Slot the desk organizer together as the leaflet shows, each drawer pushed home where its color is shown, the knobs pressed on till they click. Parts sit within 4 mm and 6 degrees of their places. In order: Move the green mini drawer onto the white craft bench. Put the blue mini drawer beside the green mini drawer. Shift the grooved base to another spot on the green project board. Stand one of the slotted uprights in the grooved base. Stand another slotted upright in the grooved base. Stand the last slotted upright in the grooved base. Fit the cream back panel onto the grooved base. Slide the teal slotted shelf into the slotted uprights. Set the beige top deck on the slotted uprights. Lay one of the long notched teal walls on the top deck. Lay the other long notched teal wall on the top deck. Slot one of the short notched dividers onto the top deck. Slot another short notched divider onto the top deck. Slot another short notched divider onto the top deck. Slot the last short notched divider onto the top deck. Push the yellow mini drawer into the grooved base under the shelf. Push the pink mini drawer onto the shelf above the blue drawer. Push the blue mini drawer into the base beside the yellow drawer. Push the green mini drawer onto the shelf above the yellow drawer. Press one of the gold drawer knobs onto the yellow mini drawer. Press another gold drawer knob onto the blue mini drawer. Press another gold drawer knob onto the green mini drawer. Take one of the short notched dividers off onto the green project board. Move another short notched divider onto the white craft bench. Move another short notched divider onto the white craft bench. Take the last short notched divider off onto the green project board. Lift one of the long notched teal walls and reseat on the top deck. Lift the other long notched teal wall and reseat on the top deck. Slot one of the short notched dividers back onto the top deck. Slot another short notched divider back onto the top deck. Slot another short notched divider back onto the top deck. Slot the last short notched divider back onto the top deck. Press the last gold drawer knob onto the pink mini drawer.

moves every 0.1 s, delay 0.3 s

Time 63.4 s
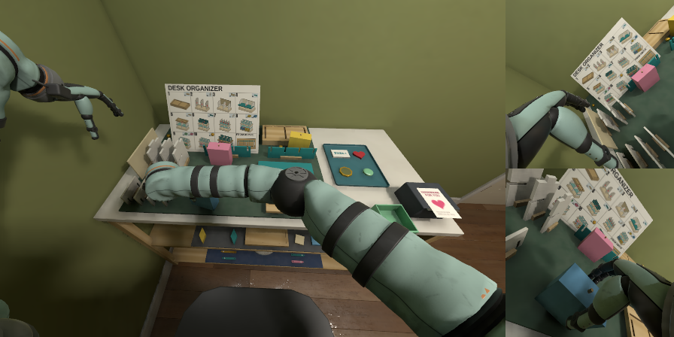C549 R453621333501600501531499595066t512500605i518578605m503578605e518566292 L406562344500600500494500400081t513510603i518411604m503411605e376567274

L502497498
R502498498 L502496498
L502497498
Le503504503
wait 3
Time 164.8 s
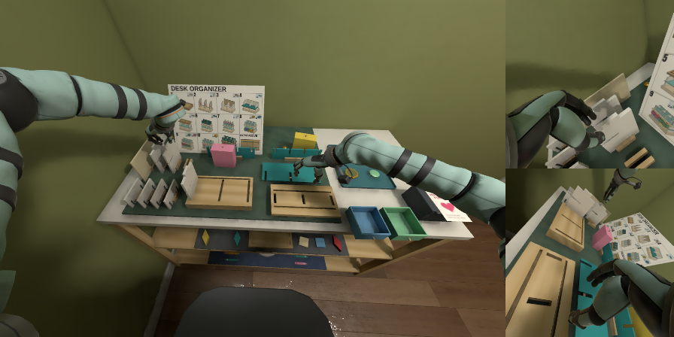C549 R545618341500600500416499555055t512506604i517573605m503573605e613567274 L415603376501597525600501493022t513478604i517444605m503444605e411527303

L499515500
L500515499
L500512499
L500509499
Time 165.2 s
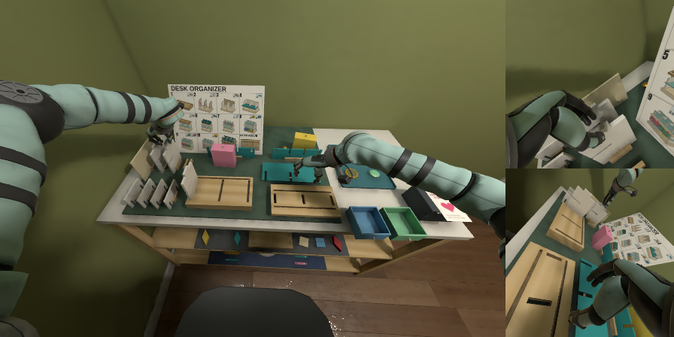C549 R545618341500600500416499555055t512506604i517573605m503573605e613567274 L412608381501597525600501493022t513478604i517444605m503444605e413534305

L500505499
L500503499
hold
hold
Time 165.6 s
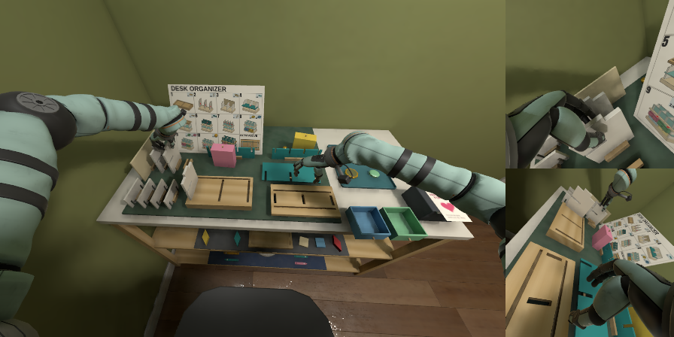C549 R545618341499600500416499555055t512506604i517573605m503573605e613567274 L412615381501597525600501492022t513478604i517444605m503444605e413538306

hold
Lt499496501i500505500m500504501
hold
Lt500496500i500505500m500505500
Lt500494500i500506500m500506500
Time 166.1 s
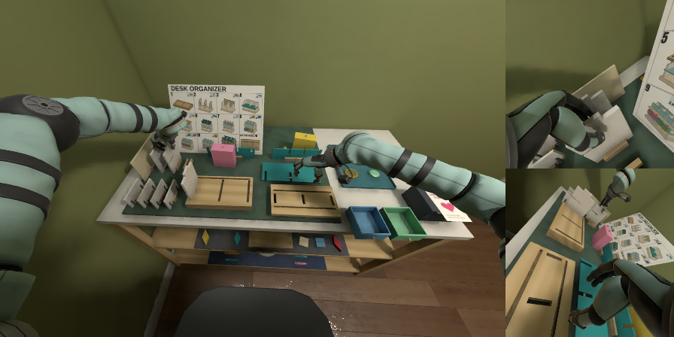C549 R545618341499600500416499555055t512506604i517573605m503573605e613567274 L412616381501597525600501492022t513478604i517444605m503444605e414539306

Lt500494500i500505500m500506500
Lt500495500i500506500m500506500
Lt500494500i500506500m500506500
Lt500494498i500504499m500503499
